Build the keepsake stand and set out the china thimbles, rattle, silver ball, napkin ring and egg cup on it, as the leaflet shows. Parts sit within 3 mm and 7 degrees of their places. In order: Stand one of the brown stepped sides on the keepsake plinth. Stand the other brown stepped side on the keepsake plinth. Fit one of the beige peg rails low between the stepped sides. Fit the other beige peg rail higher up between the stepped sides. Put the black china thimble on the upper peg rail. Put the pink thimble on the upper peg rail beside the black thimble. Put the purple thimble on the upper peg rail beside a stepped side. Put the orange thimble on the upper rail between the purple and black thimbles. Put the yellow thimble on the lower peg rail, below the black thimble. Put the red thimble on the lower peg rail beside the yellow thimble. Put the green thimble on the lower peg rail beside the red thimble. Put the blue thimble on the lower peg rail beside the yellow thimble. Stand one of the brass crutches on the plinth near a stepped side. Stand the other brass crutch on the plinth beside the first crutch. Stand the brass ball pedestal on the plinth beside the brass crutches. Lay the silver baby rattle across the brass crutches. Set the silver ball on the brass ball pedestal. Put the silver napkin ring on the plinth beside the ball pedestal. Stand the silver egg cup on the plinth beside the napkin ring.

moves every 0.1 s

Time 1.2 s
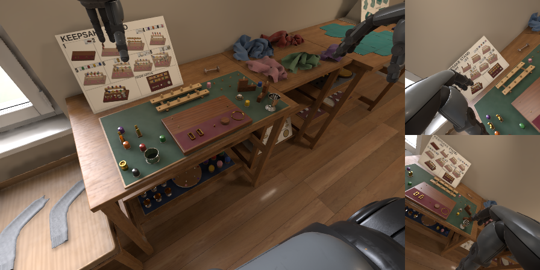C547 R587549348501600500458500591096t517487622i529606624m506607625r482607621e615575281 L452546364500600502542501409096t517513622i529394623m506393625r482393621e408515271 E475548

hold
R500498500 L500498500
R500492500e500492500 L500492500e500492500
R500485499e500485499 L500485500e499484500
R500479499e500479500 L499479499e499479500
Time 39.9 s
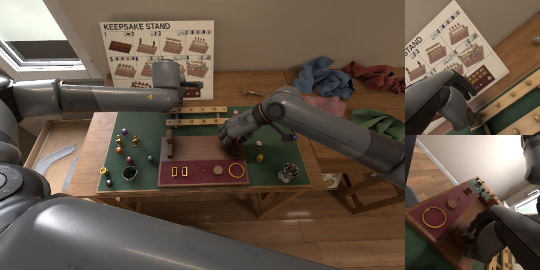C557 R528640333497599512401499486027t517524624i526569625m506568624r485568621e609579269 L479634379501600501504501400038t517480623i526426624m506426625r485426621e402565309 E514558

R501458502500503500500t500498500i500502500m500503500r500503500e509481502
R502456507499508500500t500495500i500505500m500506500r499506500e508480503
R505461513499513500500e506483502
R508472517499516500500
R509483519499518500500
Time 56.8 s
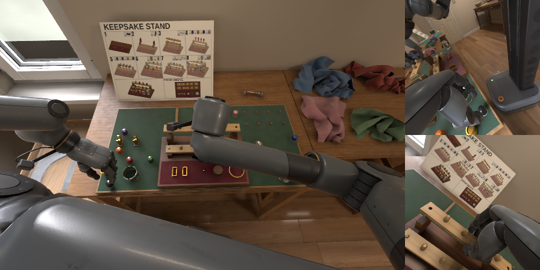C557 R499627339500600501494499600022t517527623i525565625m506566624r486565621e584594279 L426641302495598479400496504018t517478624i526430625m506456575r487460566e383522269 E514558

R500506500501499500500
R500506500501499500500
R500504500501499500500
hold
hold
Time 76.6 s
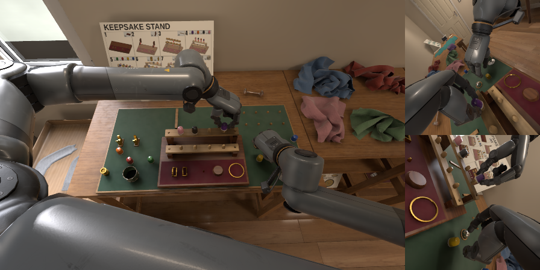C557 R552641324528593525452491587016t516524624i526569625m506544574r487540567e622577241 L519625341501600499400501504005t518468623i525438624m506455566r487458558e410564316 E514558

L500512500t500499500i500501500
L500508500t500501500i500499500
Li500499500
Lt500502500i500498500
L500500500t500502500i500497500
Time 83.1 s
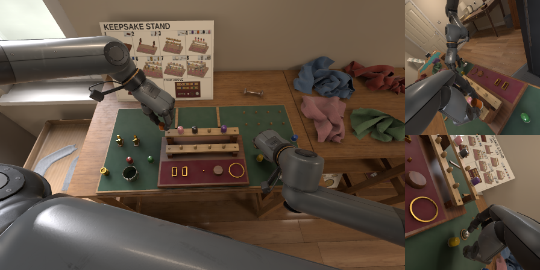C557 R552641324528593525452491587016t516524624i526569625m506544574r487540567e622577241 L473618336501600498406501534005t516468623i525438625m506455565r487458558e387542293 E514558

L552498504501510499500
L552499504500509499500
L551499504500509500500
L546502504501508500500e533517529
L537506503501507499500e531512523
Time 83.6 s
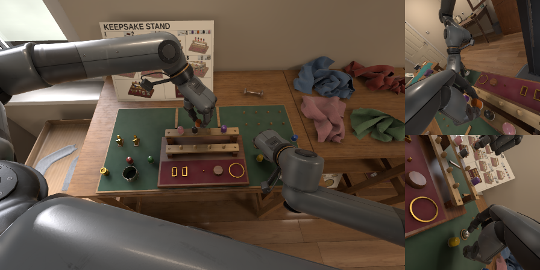C557 R552641324528593525452491587016t516524624i526569625m506544574r487540567e622577241 L501618338500600498413501550005t516468623i525438625m506455565r487458558e403556312 E514558

L523509502501505499500
L511511501
L503508501
L500503500
hold
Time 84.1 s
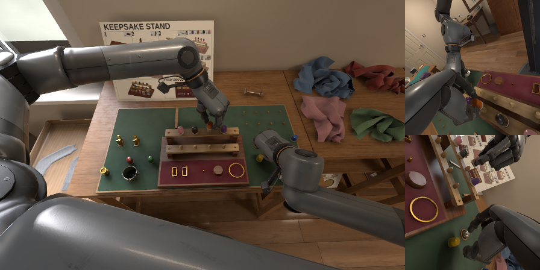C557 R552641324528593525452491587016t516524624i526569625m506544574r487540567e622577241 L508622339501600499416501554005t516468623i525438625m506455565r487458558e410560316 E514558

hold
R500508500 L500502501
R499515499 L500504503
R499519499 L500505503500500501500
R500519499t501503500i500496500 L500506501
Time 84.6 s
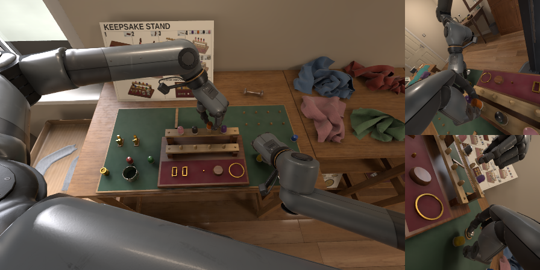C557 R552646324528592525452491587016t516524624i526569625m506544574r487540567e621580241 L508623340500600499415501553005t516468623i525438625m506455565r487458558e410560316 E514558

R500516498t500505500i499494500 L500510500
R500511498t500505500i499494500 L500513500t502496499i500505498
R500506499t500504500i499494500 L500512501t501499500i500502500
Rt500504500i499494500 L499508501t500501500i500499500
Rt500504500i499493500 Lt500501500i500499500
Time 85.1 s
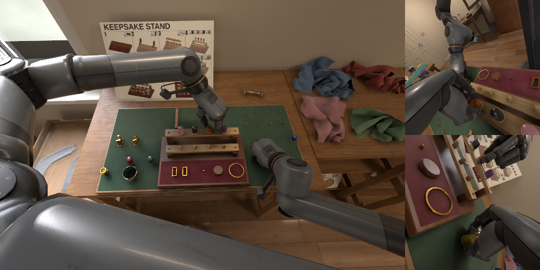C557 R551651323528593525452491587006t517529624i525561626m506544574r487540567e620583240 L507629340500600499416501554006t516469624i525438625m506455565r487458558e411563316 E514558

Rt501503499i500496498 L500501500t500502500i500498500
Rt501506498i499493497m500500497r500500497 Lt500502500i500497500
Rt501507498 Lt500506500i501494500m500500501r500500501
Rt501508498i499492498m500500497r500500497 Lm500501505r500501504
Rm500500497r500500497 Lm500500506r500501505
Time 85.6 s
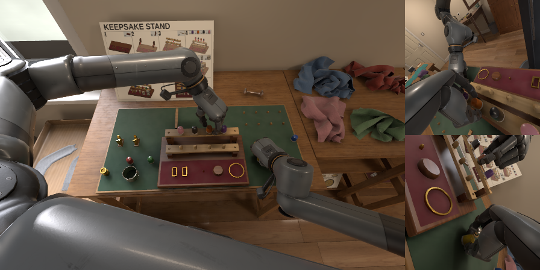C557 R551651323528593525452491587005t516530623i525560625m506544571r487540564e620582240 L507629340500600499416501554015t516475624i525432625m506456567r487458560e411563316 E514558

R500499500m500500497r500500497 L500498499m500500506r500501505
R500492500 L500492499m500500504r500501504
R499483500m500500497r500500497 L499485500m500501503r500501503
R498471501e506485505 L496475499
R497463504500499499500e508480509 L492469498m500500501r500500501
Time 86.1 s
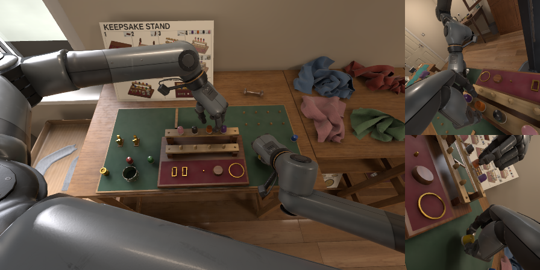C557 R551644324528593526452490587005t516530623i525559626m506544567r487540559e621579241 L507623340500600499415501553016t516476624i526431625m506456574r487460566e409560316 E514558

R490461515500497499500m500501498r500501499 L477475496501497498500
R482463528500495500500 L461486494502494497500
R474470536500493500500 L452500492502494497500
R469478538500491500500 L451509491502494497500e465477464
R467482538500489500500 L453515490502493498500
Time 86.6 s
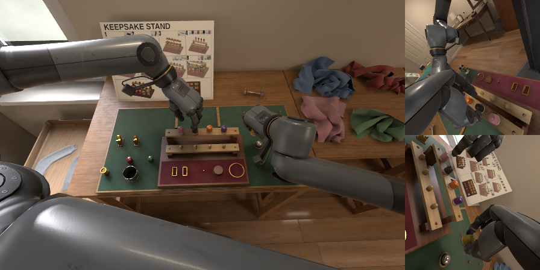C557 R541627338526592528443491582005t516530623i525559626m506545565r487541558e619575257 L487617336505600503411503546016t516476624i526430625m506456575r487460566e393550302 E514558

R466484536500488500500 L454517489502493498500
R461485529501487500500e479494538 L454518488503494498500
R456484522501485500500e479491535 L454518488503494498500
R453486508500484501500e480492529 L455519487503494498500
R453488495500483501500 L455520486503494498500
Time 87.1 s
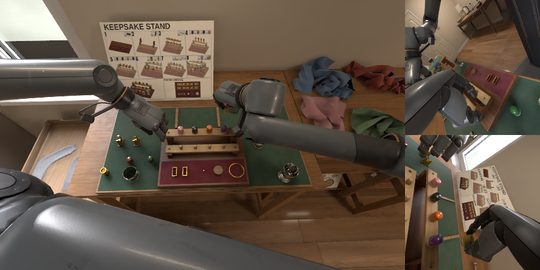C557 R518619352518592534424491564005t516530623i525559626m506545565r487541558e607571277 L462627330508599510406504534016t516476624i526430625m506456575r487460566e383535282 E514558

R458493479500483500500 L457519485503494498500
R464497467500485500500 L458519485503494498500
R468502460500487501500 L463518486503494498500
R472508458500489501500 L469517487502495499500
R479519464500491500500 L477515491501497500500
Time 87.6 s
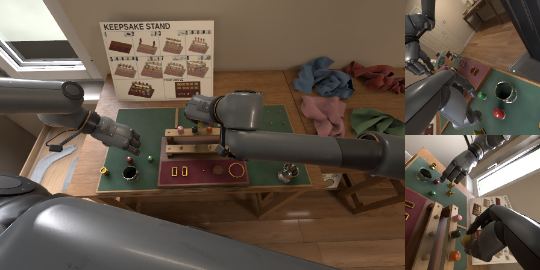C557 R498618335508592538409491541005t516530623i525559626m506545565r487541558e602574281 L441637323511598516403507524016t516476624i526430625m506456575r487460566e382526274 E514558

R487527475500494500500 L486511495501499500500
R494528486e497515493 L494507497
R499523495
R500513499 L500500500
hold
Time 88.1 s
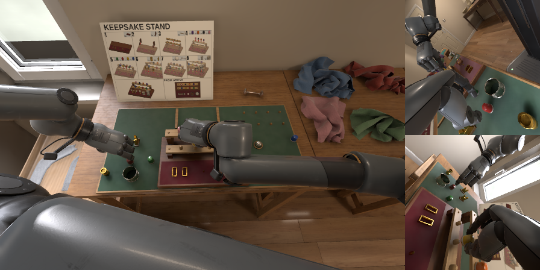C557 R494631328506592538407491536005t516530623i525559626m506545565r487541558e600581278 L437641321511598517403506523016t516476624i526430625m506456575r487460566e382526273 E514558

Rt503507499i499492497r500501500
hold
R501500500
hold
R500501500 L501503500
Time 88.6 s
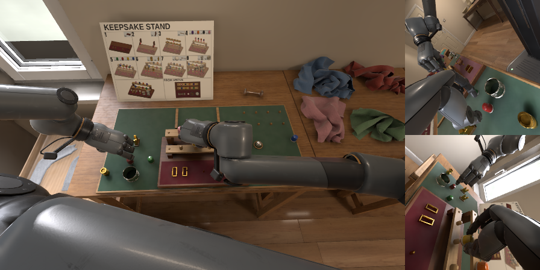C557 R494631328506592538407491536006t517529624i525559625m506545565r487542558e600581278 L437641321510598517403506523016t516476624i526430625m506456575r487460566e382526273 E514558

R500503500500500501500 L501510500500499499500
R500505500 L501516500
R500507500 L501519500
R500509500 L501518500t501495500i500506500
R500512501 L500513500
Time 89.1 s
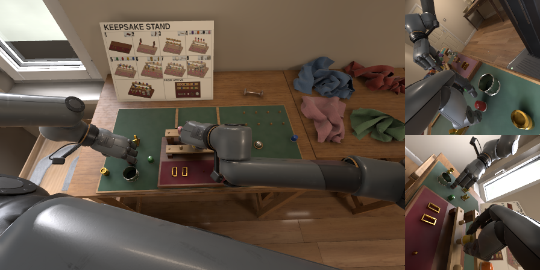C557 R494634328505592538407490537006t517529624i525559625m506545565r487542558e600583276 L438649321511598517403507522015t516475624i525432625m506456575r487460566e381533276 E514558

R500512501t501504499i500496499 L500508500t500495500i499506500
R501509500t500501500i500499500 Lt500496500i499506500
R501506499t500499500i500501500 Lt500496500i500506500
Rt500498500i500501500 Lt500499499i500503499
Rt500497500i500502500 Lt501495499i500506498m500500499r500500499
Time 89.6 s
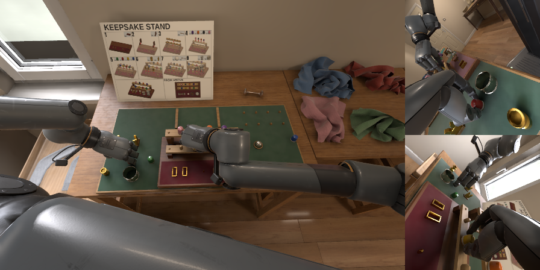C557 R494638328505592538407490537008t517528624i525561626m506545565r487542558e599586275 L438651322511598517403507522007t516471624i525439626m506456575r487460566e381534277 E514558

Rt500497500i500502500 Lt501493498i500507497m500500497r500500497
Rt500494500i501509500m500499503r500499503 Lt501492498
Rt500497500i501507500m500500505r500499505 Lm500500497r500500497
Rm500500506r500499506 Lt501495499i500505499m500500497r500500497
Ri500501499m500500506r500499505 Lt501496499m500500497
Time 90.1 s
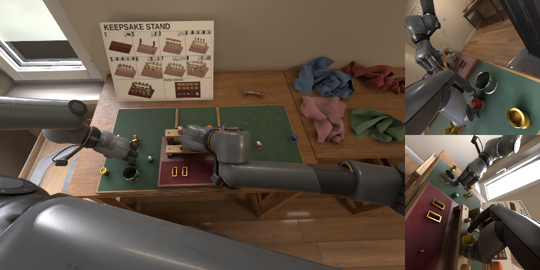C557 R494638328505592538407490537017t517523624i525569626m506545570r487541563e599586275 L438651321511598517403507522005t516470623i525439625m506456570r487460562e381534277 E514558

Lr500499498
R500496500m500499503r500500502 L500497499
R499488500r500500501 L500489499r500499500
R501479500m500500501 L501478500
R505470501 L500467500
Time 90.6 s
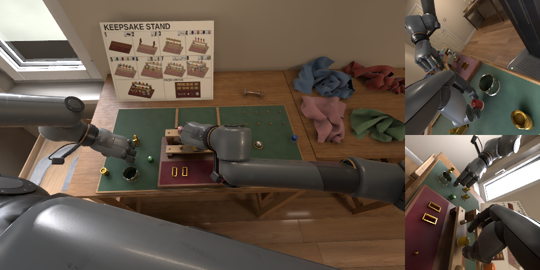C557 R494633328505592538407490536016t517523624i526569625m506544575r487540566e600583276 L438646321511598518403507522006t516470623i525439625m506456569r487459561e381530275 E514558

R514466504 L504460505
R529469510 L512459515499501500500
R542478516e530463488 L521463525499503500500
R548488517e530465481 L528469530500504500500
R549495516 L535476529500503500500
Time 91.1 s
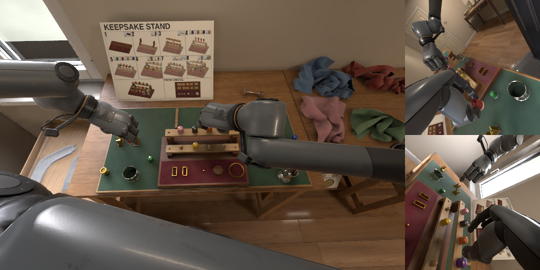C557 R511619334505592538407490536017t517523624i526569625m506544575r487540566e613567272 L446626331511598517404507525006t516470623i525439625m506456569r487459561e383524273 E514558

R551499515 L541481525500503500500t502495499
R552501513 L546484519500504500500
R551502512 L549487512501504500500
R552503511 L551489506501503499500t501494499
R553503510 L553492500500503499500t501493499i500506498m500500499r500500499e508524526
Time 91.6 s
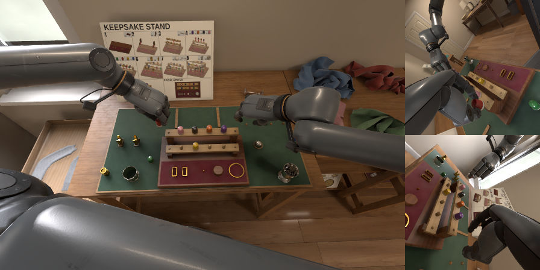C557 R539620341505592538407490536017t517523624i526569625m506544575r487540566e623553258 L471618340512598516405507532006t517470623i525439625m506456569r487459561e383538286 E514558

R553504508 L553494493500503500500i500507498m500500498r500500498e512522528
R552506506 L551496487501503500500t501493498m500500498e514521526
R551507504500500499500 L549500482501503499500m500499498r500499498e516522525
R552510504 L548506479500503499500e518525525
R550513504 L541514481500502499500
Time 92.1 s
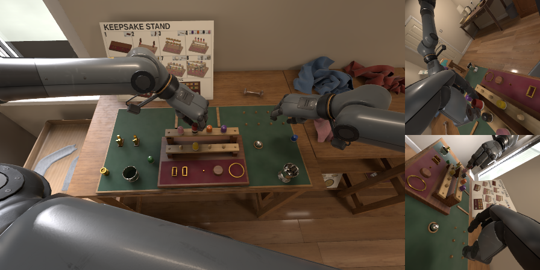C557 R568623345505592539407490536017t517523624i526569625m506544575r487540566e626539250 L499617333513598515408507537006t516469623i525439625m506455566r487458558e392551301 E514558

R547517501 L529524487
R541523499 L518529491
R529530498 L507526496500501500500
R516531498 L501518499t501495499
R506526499 L499509500t501496499i499505498r500501501
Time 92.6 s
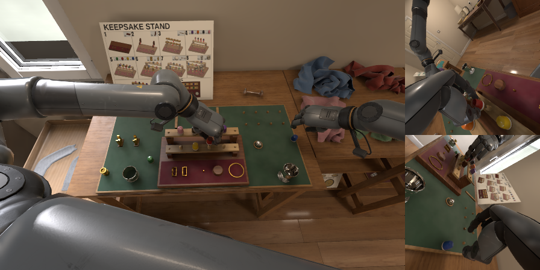C557 R586637345505592538407490536017t517523624i526569625m506544575r487540566e627546248 L508629329514598515408507539006t516469623i525439625m506455566r487458558e397562306 E514558

R501517500 Lm500501501r500501502
R500508500 Lm500501502
Lr500500502
hold
hold
L500503500501500500500
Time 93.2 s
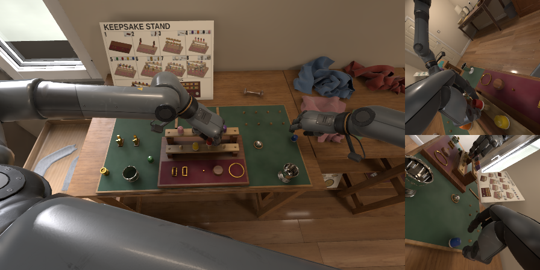C557 R587641345505592538407490536017t517523624i526569625m506544575r487540566e626549249 L508630329514598515408507539006t516470623i525439625m506456568r487458561e397562306 E514558

L501505499
L501506499
L501507500
L500510500
L500513499t501497499i500503499m500500501
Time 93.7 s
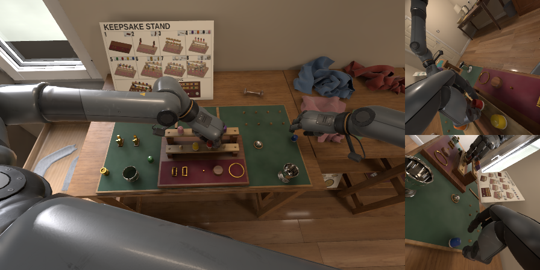C557 R587641345505592538407490536017t517523624i526569625m506544575r487540566e626549249 L508634329514598515408507539006t516470623i525439625m506456568r487458561e398565306 E514558

L500511500t500499500i500501500
L500508500t500501500i500499500m500500499
Lt500501500i500499500m500500499
Lt500502500i500498500
Lt500502500i500497500
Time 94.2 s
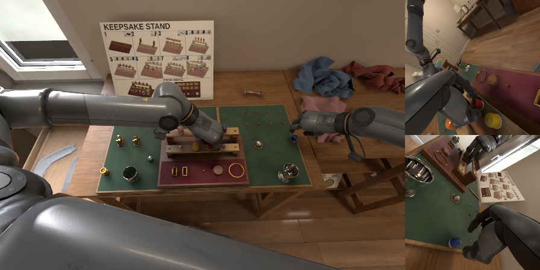C557 R587641345505592538407490536017t517523624i526569625m506544575r487540566e626549249 L508637329514598515408507539009t516472623i525438625m506456567r487458561e399566305 E514558

Lt500505500i500494500m500500501r500500501
Lt501504500m500500504r500501503
Lm500500506r500501504
L500499500i500498500m500500505r500501504
L500492500m500500503
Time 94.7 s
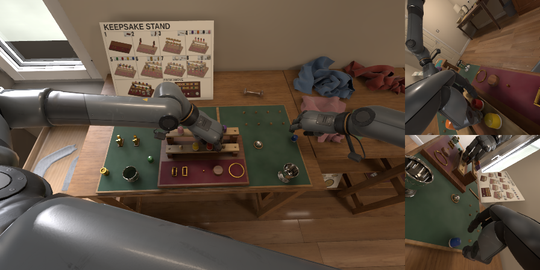C557 R587641345505592538407490536017t517523624i526569625m506544575r487540566e626549249 L508637328514598515408507539016t517476623i525431625m506456573r487460565e399566305 E514558

L499482499
L496471499500501500500m500500501r500500501
L490464500500502500500
L475470500500507500500
L459481498500512500500
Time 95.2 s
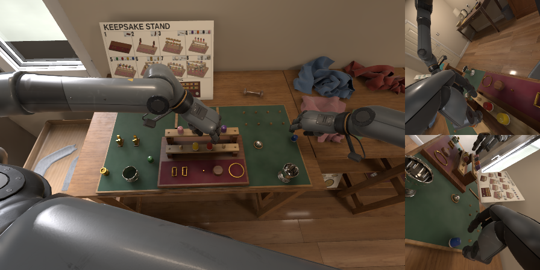C557 R587641345505592538407490536017t517523624i526569625m506544575r487540566e626549249 L502623328515598515410507543016t517477623i526431625m506456575r487460567e393556303 E514558

L450494496499515500500
L449504494499516500500
L448511494499516501500e487481479
L447514495499515501500e491482483
L448517494499515501500
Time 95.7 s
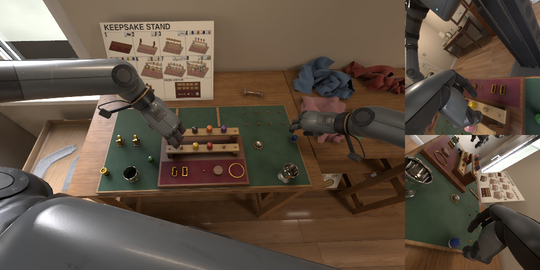C557 R587642345505592538407490536017t517523624i526569625m506544575r487540566e626549249 L475625325518598511426507567016t517477623i526431625m506456575r487460567e385544290 E514558

L451521492499514501500
L460527493499511501500
L470531495499509500500
R500500500 L483528497
L494521499500502501500
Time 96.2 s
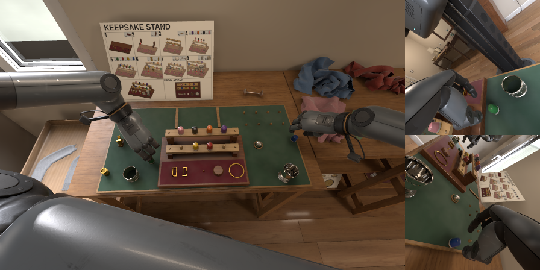C557 R587642345505592538407490536017t517523624i526569625m506544575r487540566e627549249 L457638321520598506440508579016t517477623i526431625m506456575r487460567e383545287 E514558

L499512499
hold
hold
L500500500
L500501500
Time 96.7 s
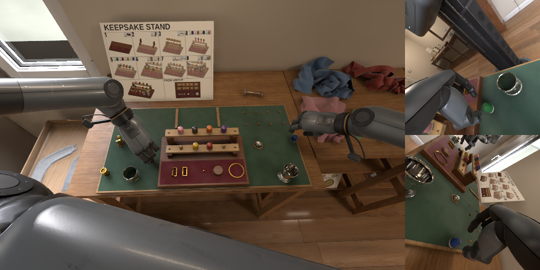C557 R587642345505592538407490536017t517523624i526569625m506544575r487540566e626549249 L456642321519598506440507580016t517477623i526431625m506456575r487460567e383547287 E514558

L500507500
L499513499500499500500
L499517499
L499518499t500498500i500503500
L500515499t500495500i500505500
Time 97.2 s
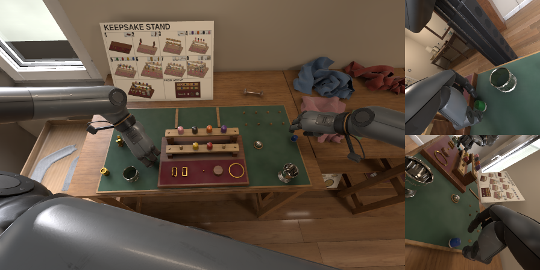C557 R587642345505592538407490536017t517523624i526569625m506544575r487540566e626549249 L456649321519598506439507579015t517476623i525432625m506456575r487460567e384552288 E514558

L500510499i500505500
L500505499t500496500i500506500
Lt500497500i500505500
Lt500497500i500506500
Lt500499500i500502499
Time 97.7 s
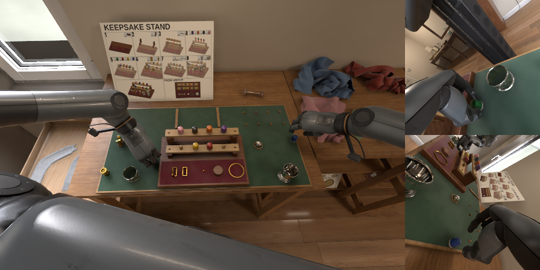C557 R587642345505592538407490536017t517523624i526569625m506544575r487540566e626549249 L456651321519598506439507579007t517471624i525439626m506456575r487460567e384553289 E514558

Lt501496499i500505498m500500499r500500499
L500500500t501494498i500506497m500500497r500500497
Lt501493498i500507498
Lm500500497r500500497
L500498500m500500497r500500497
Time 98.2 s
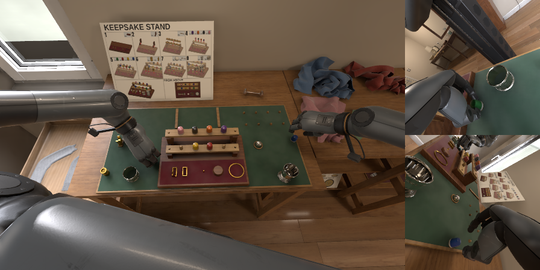C557 R587642345505592538407490536017t517523624i526569625m506544575r487540566e626549249 L456651321519598506439507579006t516470623i525440625m506456571r487460563e384553289 E514558

L500491500t501495499i499505499m500500497r500500497
L501483500t502497499i500503499m500500497
L504472500r500499499
L509463500500498500500
L522462502500495500500t501496500m500500501
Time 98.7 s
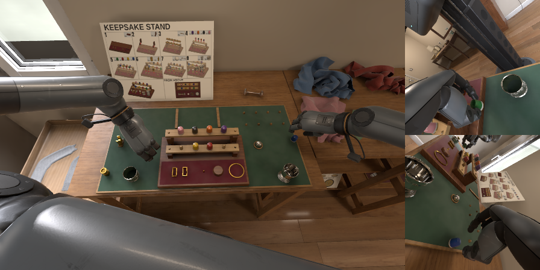C557 R587642345505592538407490536017t517523624i526569625m506544575r487540566e626549249 L459637321519598507437506578006t517471623i525440625m506456568r487459560e383546287 E514558

L536466505500492500500
L545474506499490500500e506502512
Re500498502 L549481506499488500500e509509518
L551485505500488500500t501495499i500505499e511513519
L552487504501488499500t501494499m500500499e513515521
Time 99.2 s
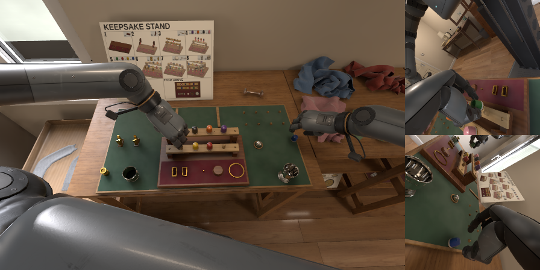C557 R587641345505592538407490536017t517523624i526569625m506544575r487540566e626548249 L484625324516598510423506564006t517471624i525440625m506456569r487459560e387548294 E514558

L552490504500487499500t501493498i500506498m500500498r500500499
L552492504500487499500t501493498i499507498r500499498
L553496505501487499500m500499498
L553500505501488499500
L545508505501490499500
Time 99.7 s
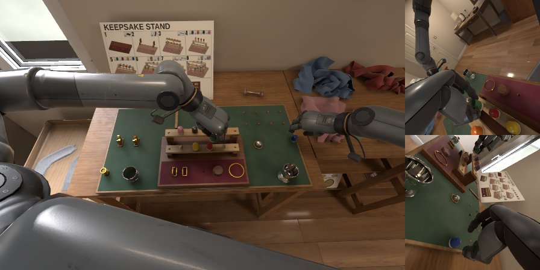C557 R587641345505592538407490536017t517523624i526569625m506544575r487540566e626548249 L513623327514598514411507545006t516470623i525440625m506455566r487458559e399560308 E514558

L535515504501492499500
L520519502501495499500
L507519501
L500512500
Lt502495499i499505498
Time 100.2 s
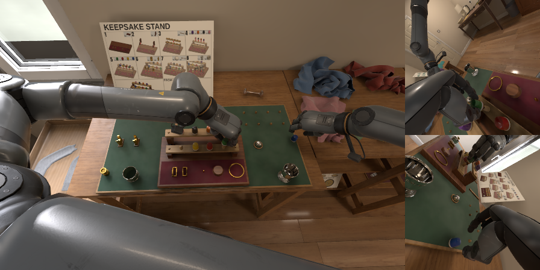C557 R587641345505592538407490536017t517523624i526569625m506544575r487540566e626548249 L520630328514598515408507539006t516470623i525440625m506455566r487458559e407568312 E514558

L499501500t502496500m500501501r500501501
Li499504499m500501502r500501502
R500501500 Lt502495499
R500507500 L499502500
R501513500 L499504500
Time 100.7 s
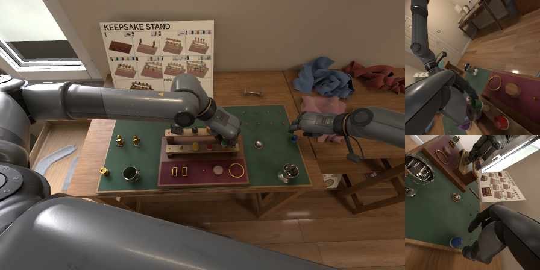C557 R587644345505592538407490536017t517523624i526569625m506544575r487540566e626549250 L520631329514598515408507539006t517470624i525439625m506456568r487459560e406568311 E514558

R501518501 L499505500
R500518501t500505499i500498500 L500506500
R501515500t500507499i500496500 L500510501
R501510500t500506500 L500513501t501497499i500504499m500500501
R500505500i500496500 L500511500t500499500i500501500e502502501
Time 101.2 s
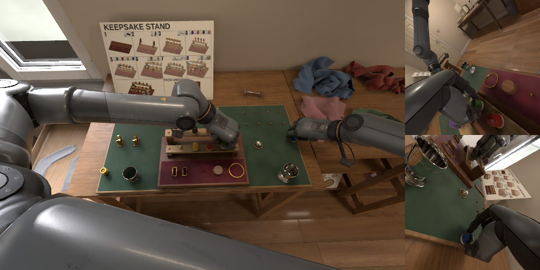C557 R587651345505592538407490536009t517529624i525565625m506544575r487540566e625555251 L520636329514598515408507539006t517470623i525439625m506456568r487459560e407571311 E514558

Rt500503500i500496500 L500507499t500501500i500499500m500500499
Rt500504500i500496500 L499504500t500501500i500499500m500500499
Rt500505500i500496500 Lt500502500i500498500
R500500500t500501500i500499500 Lt500502500i500497500
Rt501505498i500495498m500500498r500500498 Lt500505500i500493500m500500501r500500501
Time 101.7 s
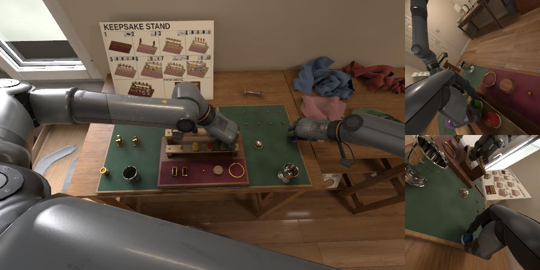C557 R587651345505592538407490536005t516531624i525562625m506544575r487540566e625555252 L519638329514598515408507539010t516473624i525436625m506456567r487459560e407571311 E514558

Rt501506498i499494498m500500497r500500497 Lm500500504r500501503
Rt501508498i499493498m500500497r500500497 Lm500500505r500501504
Rm500500497r500500497 Lm500500505r500501504
R500498500m500500497r500500497 L500498500i500500499r500500503
R500491500m500500497r500500497 L500491500m500500502
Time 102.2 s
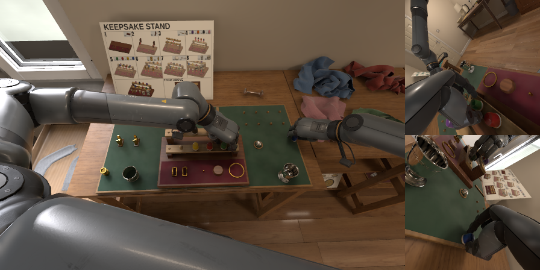C557 R587651345505592538407490536004t516532623i525562625m506544570r487540561e625555251 L519637329514598515408507539016t516477624i525431625m506456574r487460566e407571311 E514558

R499481500 L500483500r500500501
R498470500t502506499m500500497r500501498e502479497 L499472500m500500501
R495462500 L497463501499501500500t500503500i500497500
R481460500 L486461502499504501500
R466464499499500500500m500501498r500501499 L474463503499507502500
